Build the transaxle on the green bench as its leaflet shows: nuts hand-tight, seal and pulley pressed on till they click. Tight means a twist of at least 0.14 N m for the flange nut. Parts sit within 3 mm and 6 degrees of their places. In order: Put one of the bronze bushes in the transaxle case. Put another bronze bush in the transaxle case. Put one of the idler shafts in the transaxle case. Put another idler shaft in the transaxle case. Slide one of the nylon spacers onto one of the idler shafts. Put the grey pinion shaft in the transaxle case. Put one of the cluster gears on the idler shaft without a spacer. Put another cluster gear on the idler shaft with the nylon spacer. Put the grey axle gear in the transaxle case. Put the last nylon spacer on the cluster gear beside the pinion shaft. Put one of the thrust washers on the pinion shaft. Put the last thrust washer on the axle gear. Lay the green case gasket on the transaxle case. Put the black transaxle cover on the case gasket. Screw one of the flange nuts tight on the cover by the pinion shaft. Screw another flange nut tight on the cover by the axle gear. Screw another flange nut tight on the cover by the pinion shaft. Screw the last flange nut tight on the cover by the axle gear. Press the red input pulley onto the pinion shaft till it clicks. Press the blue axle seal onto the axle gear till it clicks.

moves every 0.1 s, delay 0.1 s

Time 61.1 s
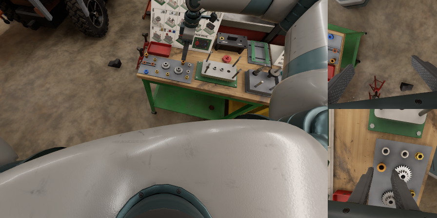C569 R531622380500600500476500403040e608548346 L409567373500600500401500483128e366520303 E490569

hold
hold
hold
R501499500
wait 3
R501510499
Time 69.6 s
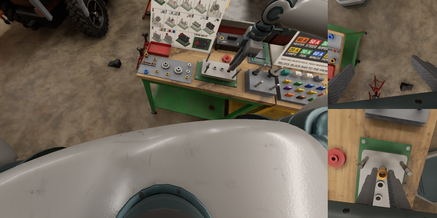C569 R595621359500600500476500403023e654546299 L409567374500600500401500483128e366520303 E490569

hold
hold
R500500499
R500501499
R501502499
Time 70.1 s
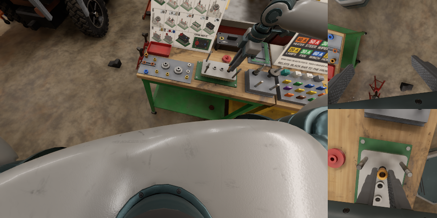C569 R595622359500600500476500403023e655546299 L409567374500600500401500483128e366520303 E490569

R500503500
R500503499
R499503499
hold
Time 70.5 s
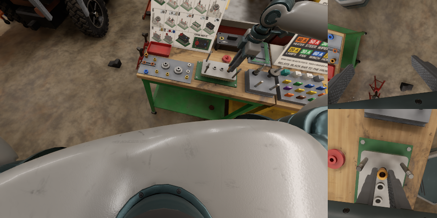C569 R595623359500600500476500403023e655547299 L409567374500600500401500483128e366520303 E490569

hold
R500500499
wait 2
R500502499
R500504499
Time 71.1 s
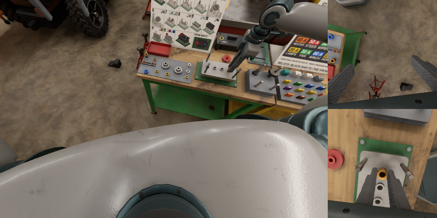C569 R595624359500600500476500403023e655547299 L409567374500600500401500483128e366520303 E490569

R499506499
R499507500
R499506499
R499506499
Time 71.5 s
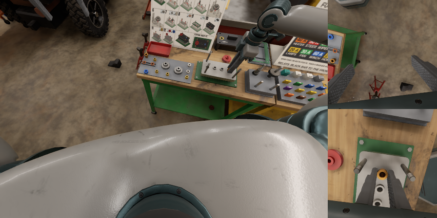C569 R595626359500600499476499403023e654547299 L409567374500600500401500483128e366520303 E490569

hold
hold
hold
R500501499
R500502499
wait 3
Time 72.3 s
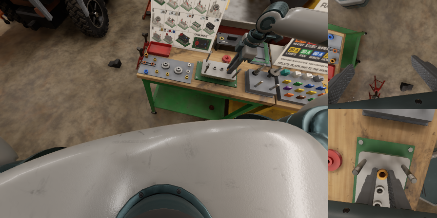C569 R595627359500600500476500403023e654548300 L409567374500600500401500483128e366520303 E490569

R500501499500500500515
hold
R500500499
R500496499
R499479498
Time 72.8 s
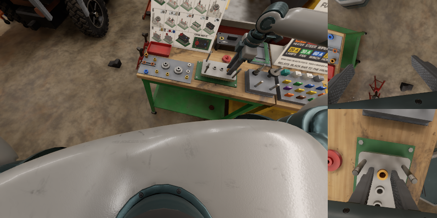C569 R595628359500600500476500403038e654548299 L409567374500600500401500483128e366520303 E490569

R497458498
R493440499
R489436500
R489452500
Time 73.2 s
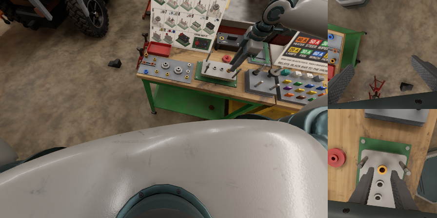C569 R594618359500600500476500403038e655546299 L409567374500600500401500483128e366520303 E490569

R493473500
hold
R499497499500500500500
hold
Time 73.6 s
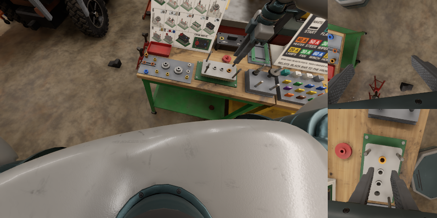C569 R592606360500600500476500403038e654543301 L409567374500600500401500483128e366520303 E490569

hold
R479492504500500500503e488493520
R458486510
R440485516500500500495
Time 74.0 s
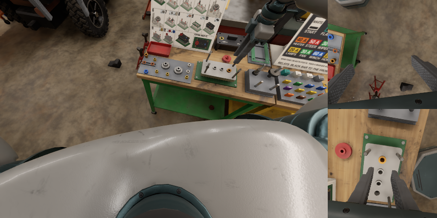C569 R591606360500600500476500403041e653543302 L409567374500600500401500483128e366520303 E490569

R434491518
R433496518
R435498517e454494552
R436498516
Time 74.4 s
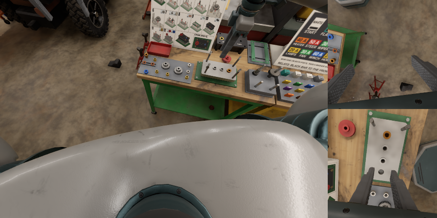C569 R571602365500600500476500403036e642540318 L409567374500600500401500483128e366520303 E490569

R436498517
R436501518
R435507519
R435512519
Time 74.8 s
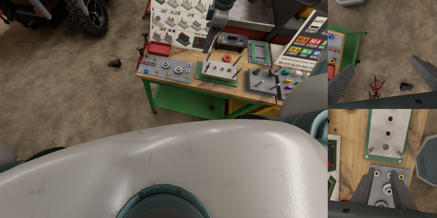C569 R551601372500600499476499403036e627537334 L409566373500600500401500483128e366519303 E490569

R434513518e440504537
R434514518
R435513518
R435514518
